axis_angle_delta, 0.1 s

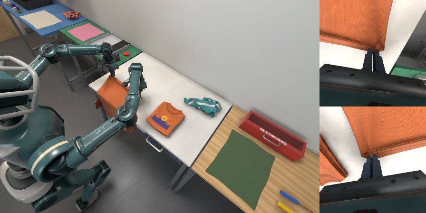R 605 -108 891, 6 0 -100, 1 100 0, 3. L 603 143 891, 6 1 -100, 0 100 1, 5. Base. Camera 101 -612 1690, 51 33 -80, 64 -77 9

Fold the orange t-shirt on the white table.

right position: 1.5 0.0 -1.3; rotation: -0.13 0.99 0.00 1.1; gripper: 0.0
left position: 1.5 0.0 -1.2; rotation: -0.14 0.99 0.00 1.1; gripper: 0.7
